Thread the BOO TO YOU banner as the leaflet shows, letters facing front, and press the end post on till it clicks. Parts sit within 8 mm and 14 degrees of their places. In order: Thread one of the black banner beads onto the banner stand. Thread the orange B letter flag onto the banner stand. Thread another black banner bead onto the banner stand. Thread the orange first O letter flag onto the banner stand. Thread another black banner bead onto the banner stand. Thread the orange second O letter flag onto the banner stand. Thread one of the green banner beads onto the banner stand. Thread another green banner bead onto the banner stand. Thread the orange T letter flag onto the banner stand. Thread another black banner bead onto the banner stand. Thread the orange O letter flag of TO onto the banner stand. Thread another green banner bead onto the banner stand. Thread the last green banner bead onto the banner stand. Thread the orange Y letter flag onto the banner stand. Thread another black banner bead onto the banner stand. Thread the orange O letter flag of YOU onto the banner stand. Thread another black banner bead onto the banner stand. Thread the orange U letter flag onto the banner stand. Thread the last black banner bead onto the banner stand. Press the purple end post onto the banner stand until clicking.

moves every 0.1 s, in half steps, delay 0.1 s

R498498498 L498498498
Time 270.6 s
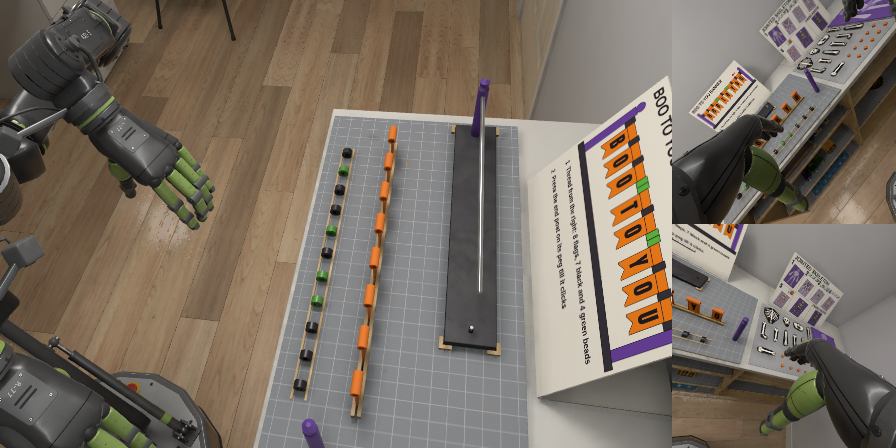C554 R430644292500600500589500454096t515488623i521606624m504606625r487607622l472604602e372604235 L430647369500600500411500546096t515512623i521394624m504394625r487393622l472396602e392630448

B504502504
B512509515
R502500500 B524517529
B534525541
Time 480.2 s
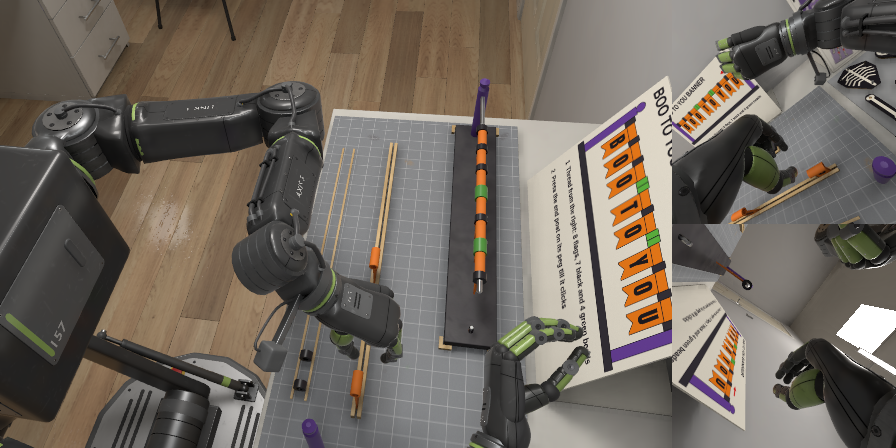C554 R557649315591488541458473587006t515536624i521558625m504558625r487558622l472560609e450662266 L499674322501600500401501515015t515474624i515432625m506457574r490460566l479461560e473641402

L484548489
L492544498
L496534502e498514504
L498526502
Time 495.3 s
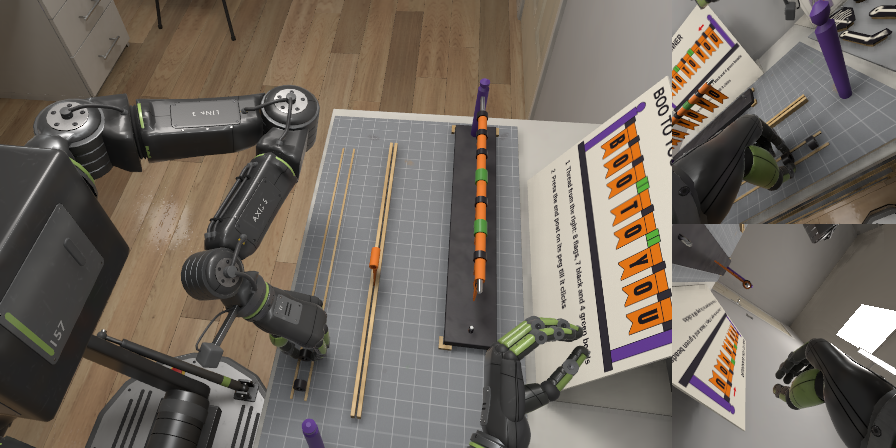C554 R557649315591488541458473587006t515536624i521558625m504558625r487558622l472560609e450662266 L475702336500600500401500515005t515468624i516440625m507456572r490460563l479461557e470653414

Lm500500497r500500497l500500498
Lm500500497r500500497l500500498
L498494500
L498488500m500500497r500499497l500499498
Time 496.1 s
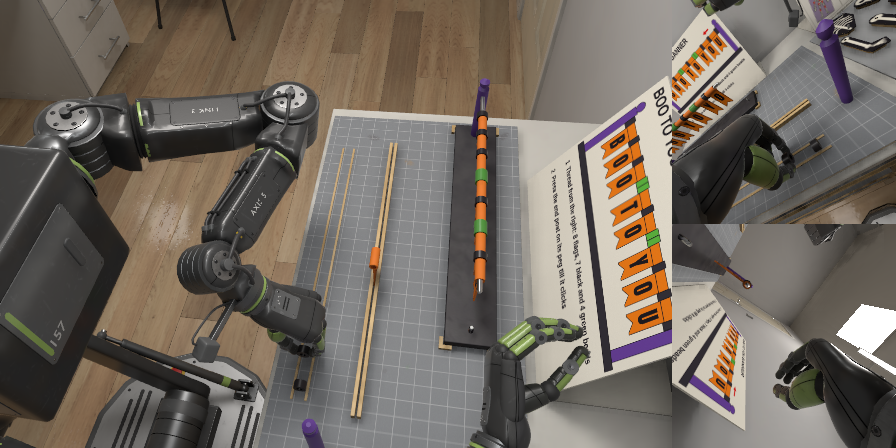C554 R557649315591488541458473587006t515536624i521558625m504558625r487558622l472560609e450662266 L475697336500600500401500515005t515468624i516440626m507456565r490459557l479459552e471651414

L500444500
L506436502m500499499r499498499l500499499e502458502
Re502498502 L520430503
L540434506
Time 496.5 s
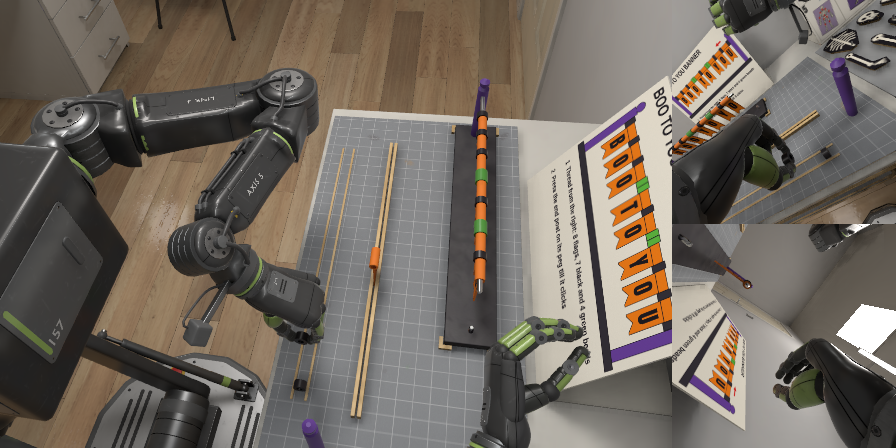C554 R557649315591488541457473587006t515536624i521558625m504558625r487558622l472560609e450661266 L476684337500600500401500515006t515468624i516440626m507455563r490457556l478458551e471644414

L560454510e493474520
L576468513
L582486513
L584492511
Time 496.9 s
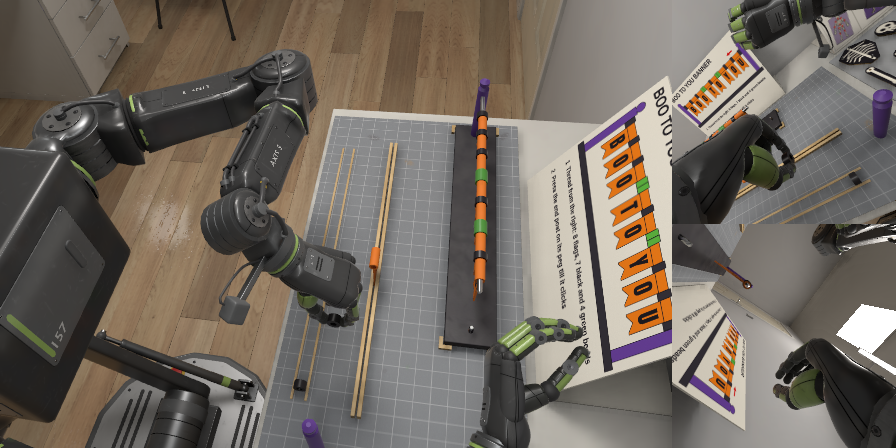C554 R557649315591489541458473587006t515536624i521558625m504558625r487558622l472560609e450662266 L491676339500600500401500515006t515468624i516440626m507455562r490457555l478458550e470638418

L584494513
L584494513
L584496511e502496494
L582496509
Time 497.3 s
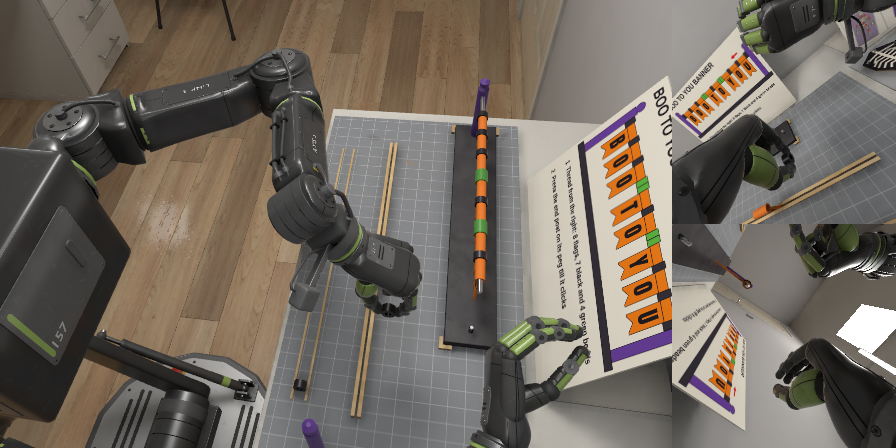C554 R557650315591489541458473587006t515536624i521558625m504558625r487558622l472560609e450662266 L510675341499600500401499515006t515468624i516440626m507455562r490457555l478458550e470639420

L582496507
L576500503
L568498497t502489497
L560500494
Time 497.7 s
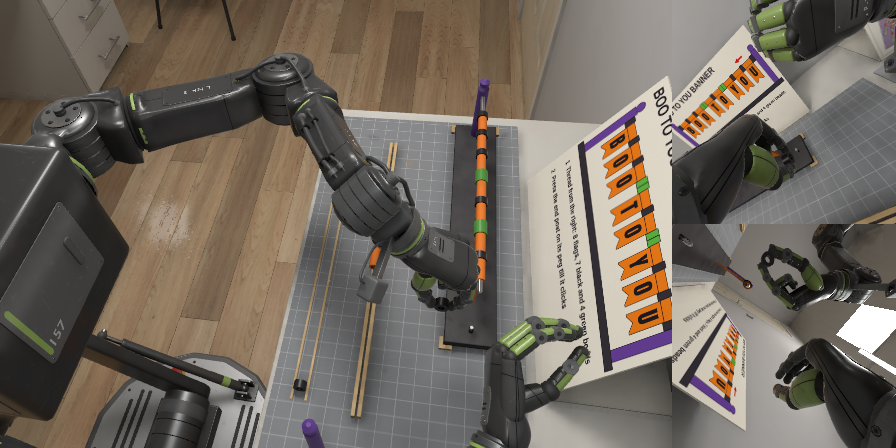C554 R557650315591489541458473587006t515536624i521558625m504558625r487558622l472560609e450661266 L528674343499600500401499515006t515468624i516440626m507455562r490457555l478458550e471638416

L550500496
L538500499
L522500509
L509500516
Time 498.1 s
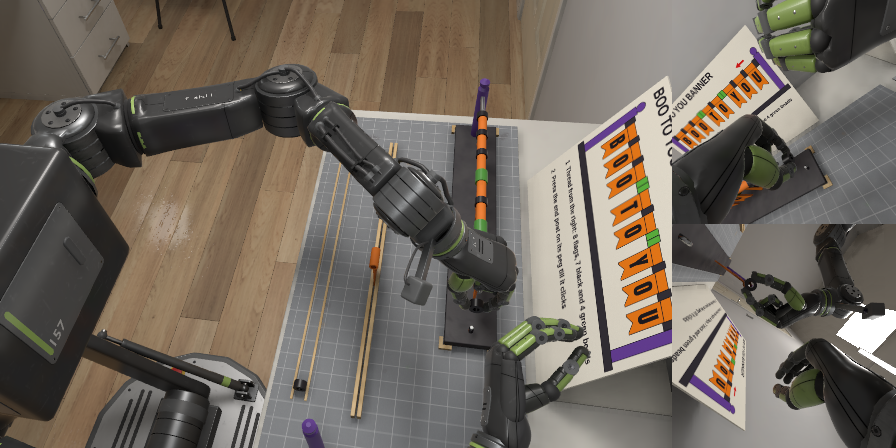C554 R557649315591488541458473587006t515536624i521558625m504558625r487558622l472560609e450661266 L539675342500600500401500515006t516468624i516440626m507455562r490457555l478458550e472638410

L501498514
L498498506
L498498502
hold
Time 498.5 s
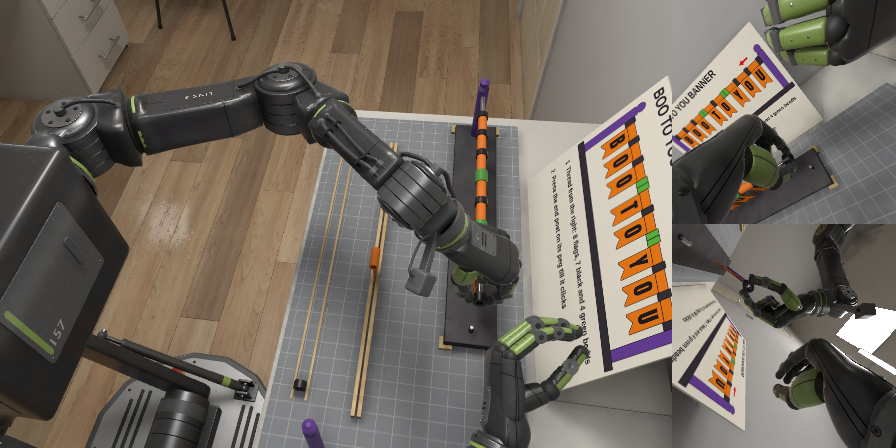C554 R557649315591488541458473587006t515536624i521558625m504558625r487558622l472560609e450661266 L540675345500600500401500515006t516468624i516440626m507455562r490457555l478458550e472639412

hold
L496500500
L496502502
L498500504
L498498506
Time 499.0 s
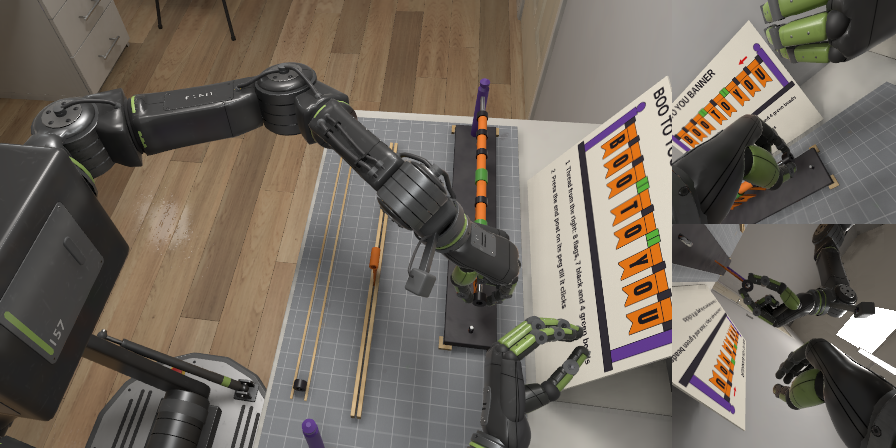C554 R557649315591488541458473587006t515536624i521558625m504558625r487558622l472560609e450661266 L540676345500600500401500515006t516468624i516440626m507455562r490457555l478458550e472639412

L498498506
L498498506
L498498504
L498498506
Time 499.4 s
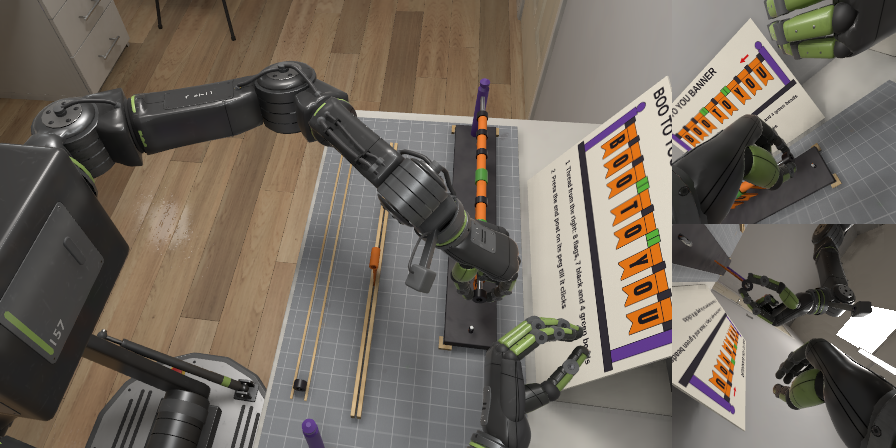C554 R557649315591488541458473587006t515536624i521558625m504558625r487558622l472560609e450661266 L540676346500600500401500515006t516468624i516440626m507455562r490457555l478458550e472639413

Re502498506 L498498510e498494506
L499498514
L501496518
L501496522
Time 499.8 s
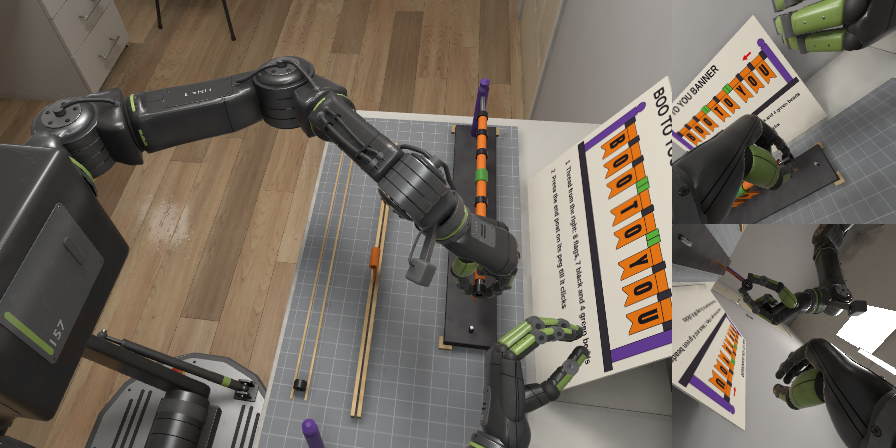C554 R557649315591488541458473587006t515536624i521558625m504558625r487558622l472560609e450661266 L540676349500600500401500515006t516468624i516440626m507455562r490457555l478458550e471638415

L499498520
L499498514
L498498508
L498498506
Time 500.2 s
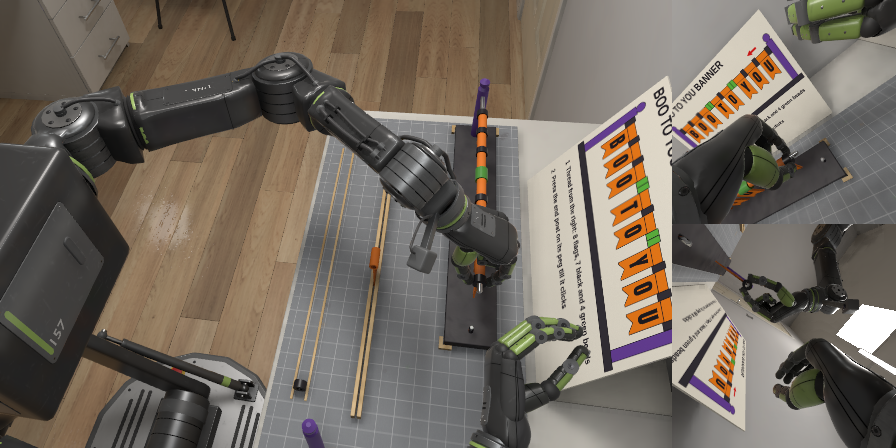C554 R557649315591488541458473587006t515536624i521558625m504558625r487558622l472560609e450661266 L541676353500600500401500515006t516468624i516440626m507455562r490457555l478458550e470639418

L498498506
hold
L498498502
hold
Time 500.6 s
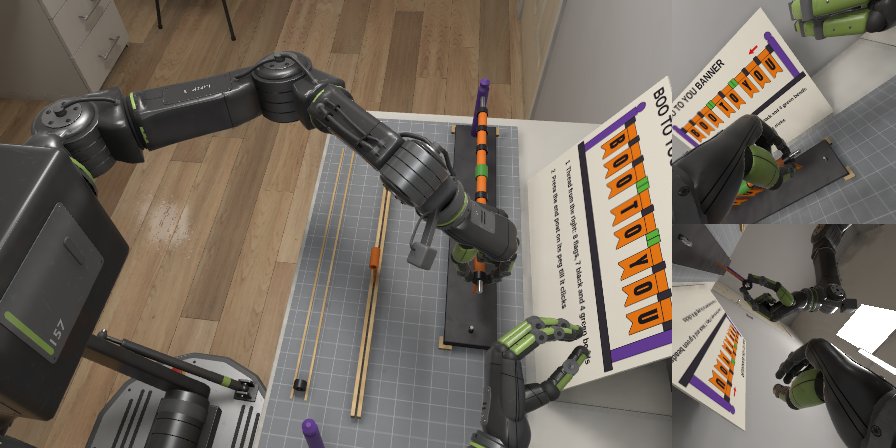C554 R557649315591488541458473587006t515536624i521558625m504558625r487558622l472560609e450661266 L541676354500600500401500515006t516468624i516440626m507455562r489457555l478458550e470639419

hold
hold
Lt501495499i500506498
Lt499500500i500501500
Lt500502500i500498500
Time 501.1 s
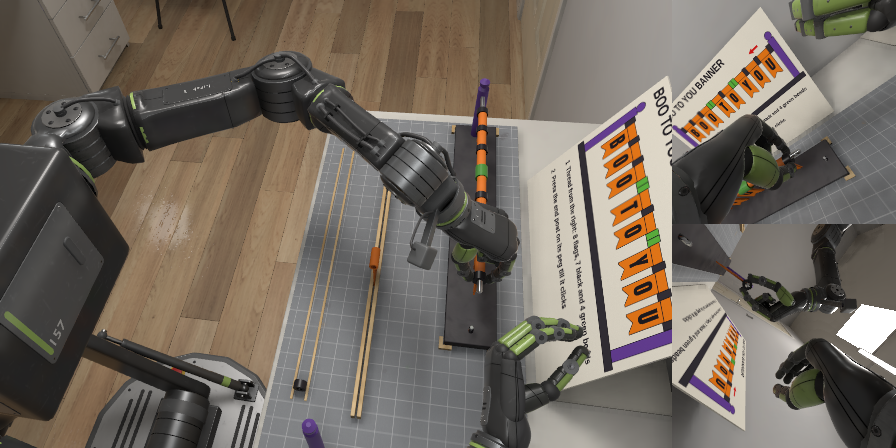C554 R557649315591488541458473587006t515536624i521558625m504558625r487558622l472560609e450661266 L541676354500600500401500515006t516468624i516440626m507455562r489457555l479458550e470639419

Lt500504500i500496500
Lt500505500i500493500m500501503r500501503l500501502
Li499494500m500502507r500503506l500502504
Lt499502500i499497500m500502507r501503506l500501505
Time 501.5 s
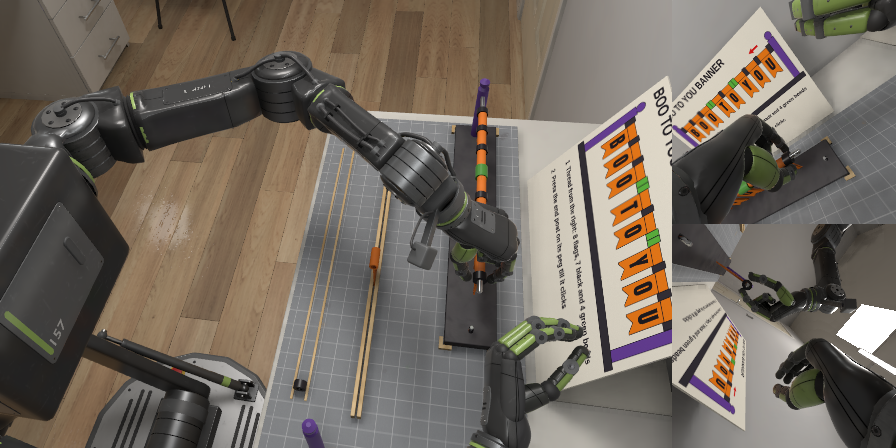C554 R557649315591488541458473587006t515536624i521558625m504558625r487558622l472560609e450661266 L541676354500600500401500515012t516472624i516435626m507455563r489457556l479458551e470639419

Lm500500506r501501506l500501505
L498494500m499499505r500500505l500501504
L498488500l500501503
L498480498l500501502
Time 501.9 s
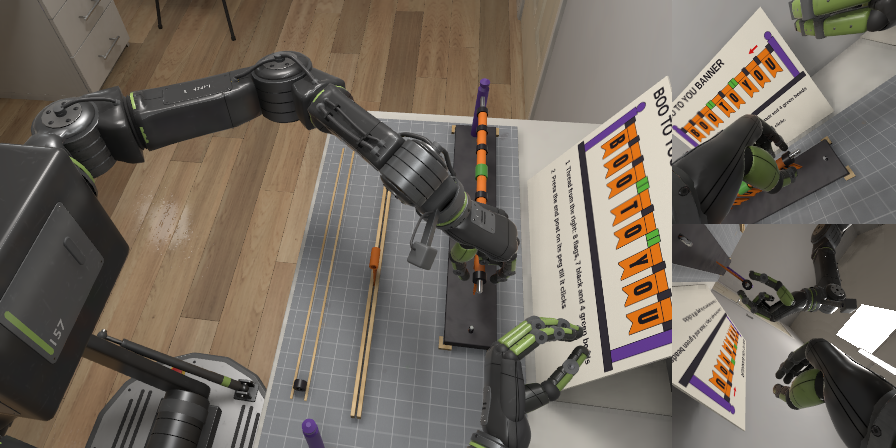C554 R557649315591488541458473587006t515536624i521558625m504558625r487558622l472560609e450661266 L541676354500600500401500515015t515474624i515432626m507457572r490459564l479460557e470639419

L496472498m500500501
L492464500
L486460503
L469472513
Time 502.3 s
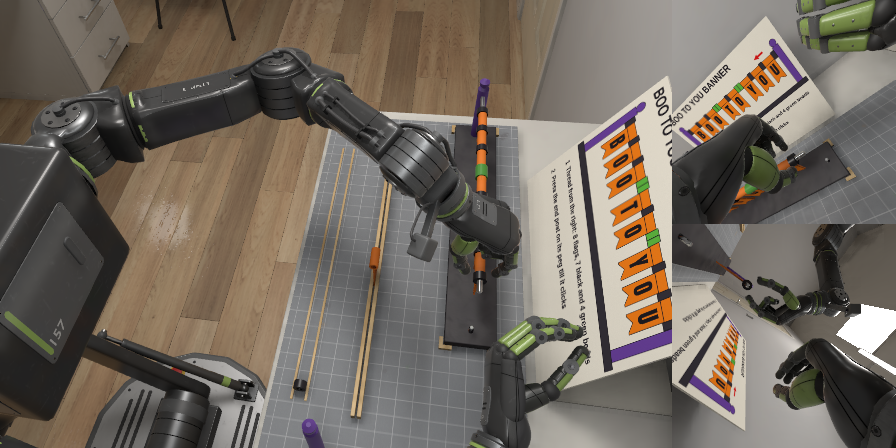C554 R557649315591488541458473587006t515536624i521558625m504558625r487558622l472560609e450661266 L540670354500600500401500515016t515475624i515432626m506457574r490459566l479461559e470637418

L449492522
L433506531e478504555
L423510535
L417510537
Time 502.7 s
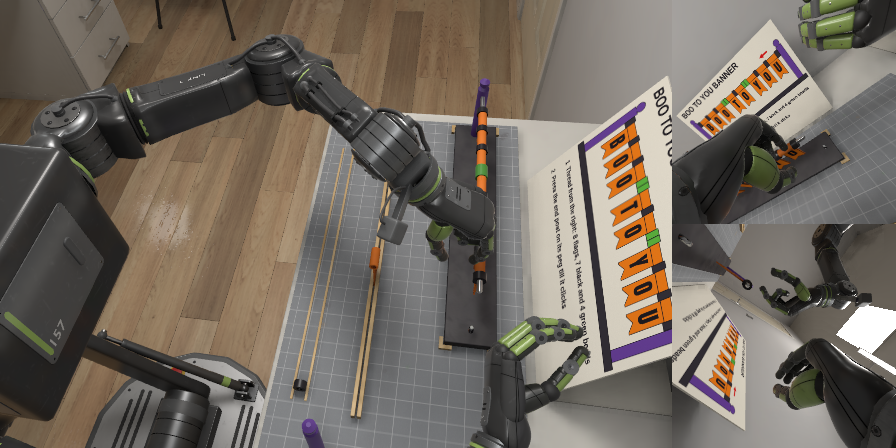C554 R557650315591488541458473587006t515536624i521558625m504558625r487558622l472560609e450661266 L531668358501600500401501515016t515475624i515432626m506457574r490459566l479461559e467636427

L417512535
L421516533
L425522531e464506549
L437532526
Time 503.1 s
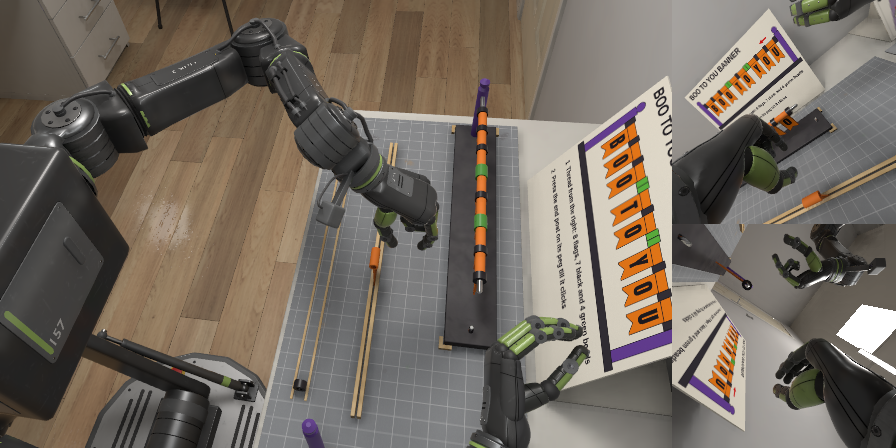C554 R557649315591489541458473587006t515536624i521558625m504558625r487558622l472560609e450661266 L513671367501600500401501515016t515475624i515432626m506457574r490459566l479461559e459638440

L455544516
L474550507
L488548502
L496540500
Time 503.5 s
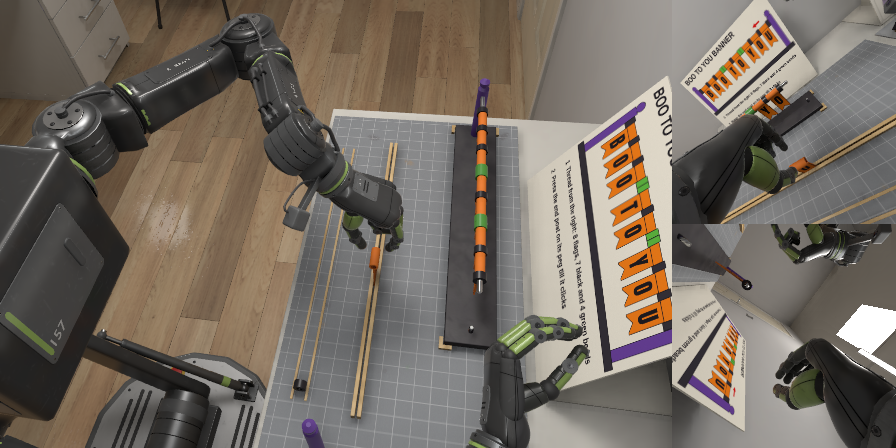C554 R557649315591489541458473587006t515536624i521558625m504558625r487558622l472560609e450662266 L503680371501600500401501515016t515475624i515432626m506457574r490459566l479461559e454642447

L498530500
L496520500
L496510500
L496504500
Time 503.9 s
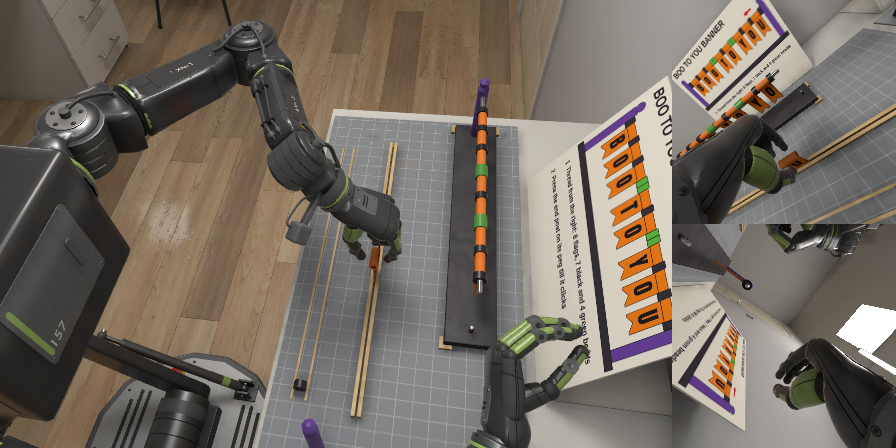C554 R557649315591488541458473587006t515536624i521558625m504558625r487558622l472560609e450662266 L503688371500600500401500515016t515475624i515432626m506457574r490459566l479461559e453645448

L498500498
hold
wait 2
Lt500495500i500506500
hold
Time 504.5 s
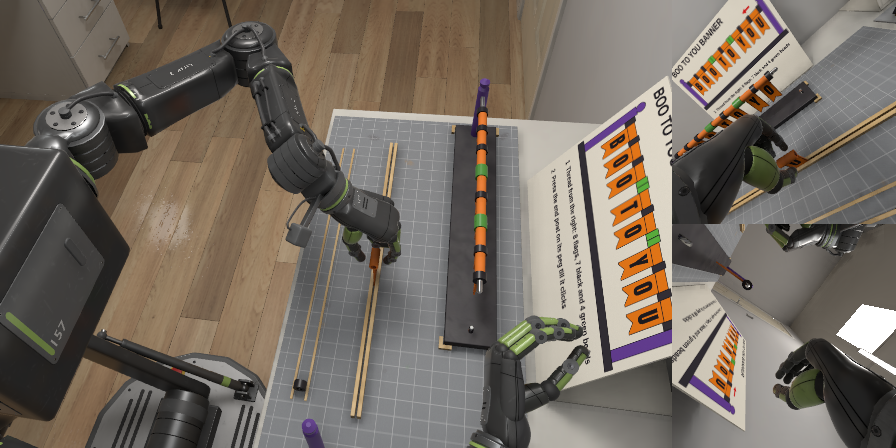C554 R557649315591489541458473587006t515536624i521558625m504558625r487558622l472560609e450662266 L503689371500600500401500515016t515475624i515432626m506457574r490459566l479461559e453645448

Li500507500
Lt500496500i501507500
Li501507500
Lt500496500i501507499
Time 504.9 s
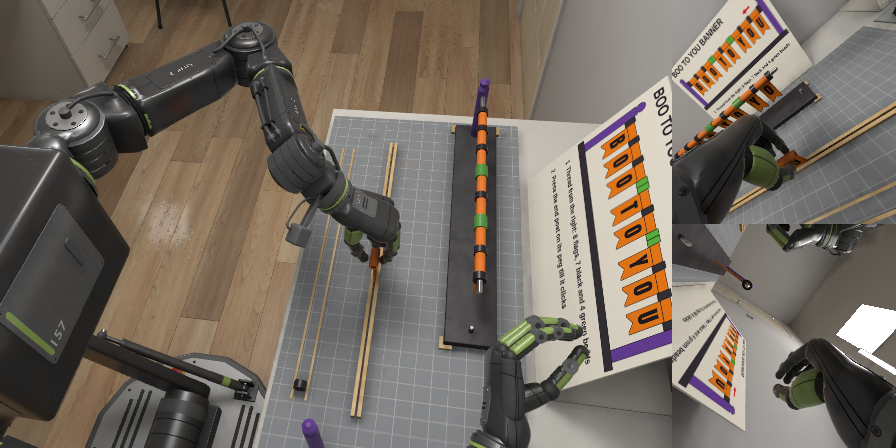C554 R557649315591489541458473587006t515536624i521558625m504558625r487558622l472560609e450662266 L503689371500600500401500515006t515469624i516440626m506457574r490459566l479461559e453645448

Lt500499500i500504499
Lt500494498i501507497m500500499r500500499
Lt501489496i502510496m500500497r500500497l501500498
Lt501487496i502511496
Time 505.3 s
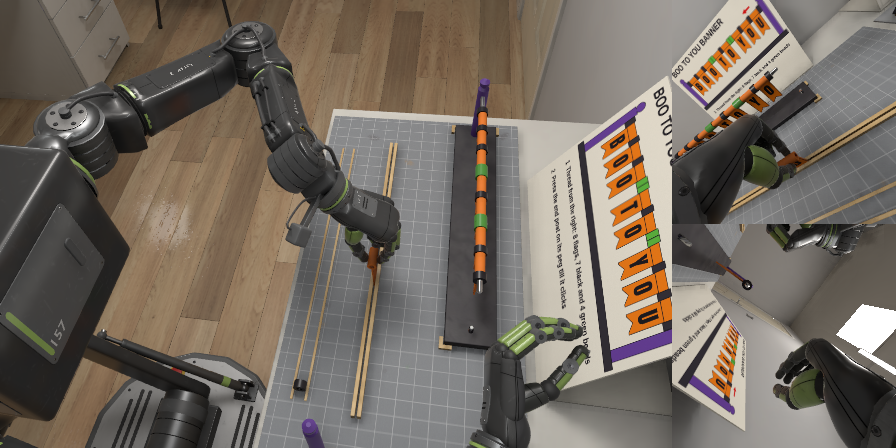C554 R557649315591489541458473587006t515536624i521558625m504558625r487558622l472560609e450662266 L503689371500600500401500515004t515469625i516443626m506456574r490459566l479461559e453645448

Lm500500497r500500497l501499497
Lm500500497r500500497
Lt501489497m500500497l500500498
Lm500500497r500500497l500500498
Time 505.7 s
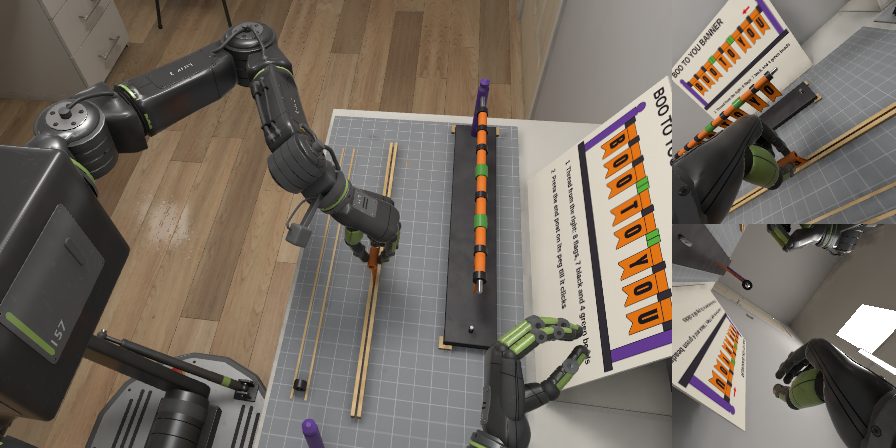C554 R557649315591489541458473587006t515536624i521558625m504558625r487558622l472560609e450662266 L503689371500600500401500515003t515467624i516443625m506456570r490459562l479460556e453645448

hold
Lm500500497r500499497l500499498
hold
L498494500m500500497r500499498l500499498
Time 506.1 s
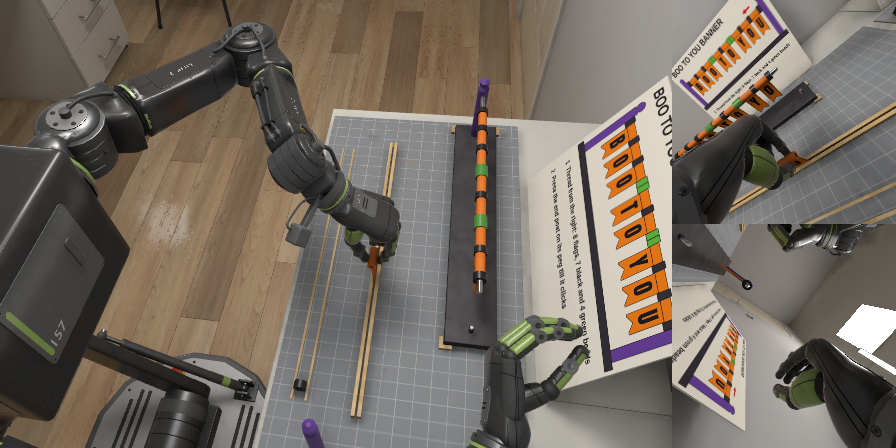C554 R557649315591489541458473587006t515536625i521558625m504558625r487558622l472560609e450662266 L503689371500600500401500515003t515467624i516443625m506456567r490459559l479460553e453645448

L498488500
L498478498
L498470498m500499499r500499499l500499499
L498462496
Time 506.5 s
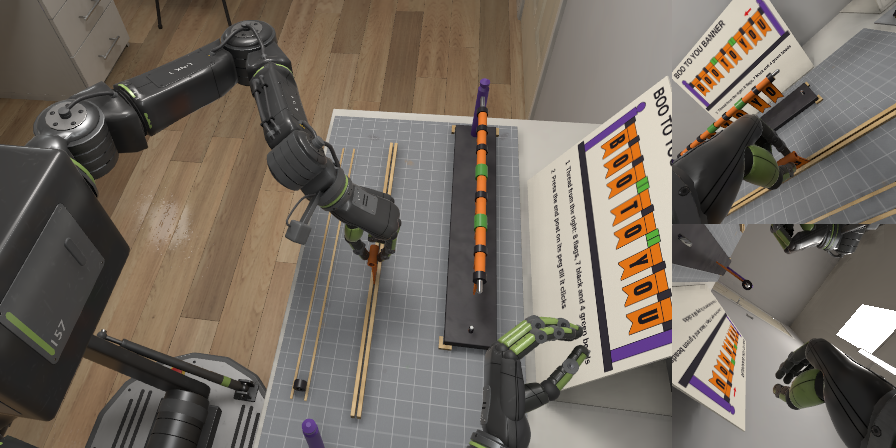C554 R557649315591489541458473587006t515536624i521558625m504558625r487558622l472560609e450662266 L503686371500600500401500515003t515467624i516443625m506456564r490458557l479459552e453645448

L504456492
L523462483e519480481
L539470473
R496498498 L554480460
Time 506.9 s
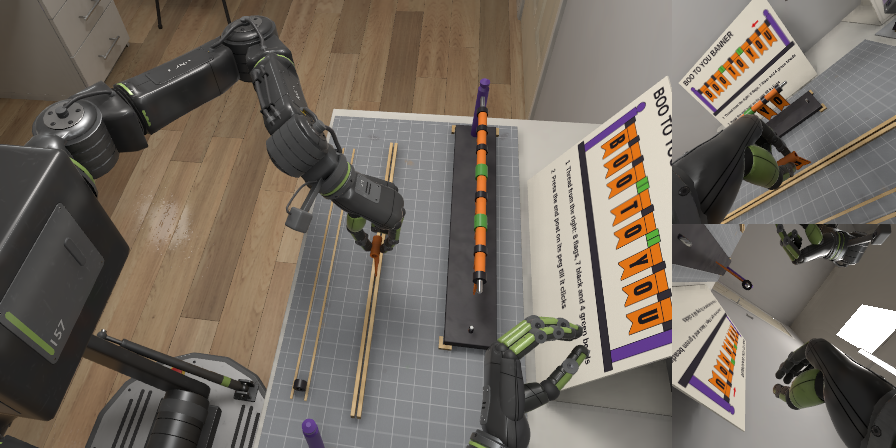C554 R557649315591488541458474587006t515536624i521558625m504558625r487558622l472560609e450662266 L505678370500600500401500515003t515467624i516443625m506455563r490458556l478458551e455641446

L560488448
L555490434
L547492426
L541496421
